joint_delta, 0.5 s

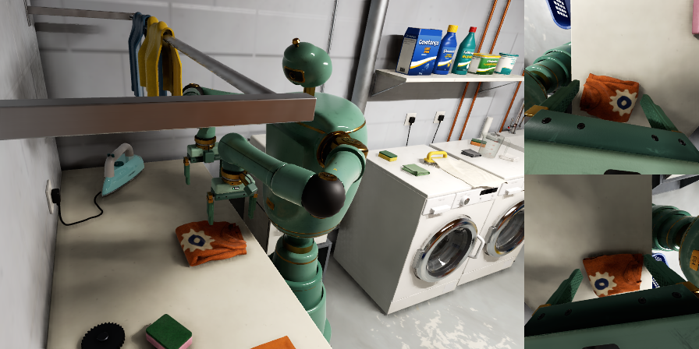R joints 101 28 -91 117 -119 108 142, 374 -74 1081, -1 0 -100, -100 -3 1, 110. L joints 103 48 -93 126 -119 108 130, 371 180 1082, 0 0 -100, 100 -4 0, 109. Torso joints 380. Base. Camera 686 967 1638, -41 -80 -44, -91 41 9

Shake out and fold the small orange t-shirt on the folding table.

done
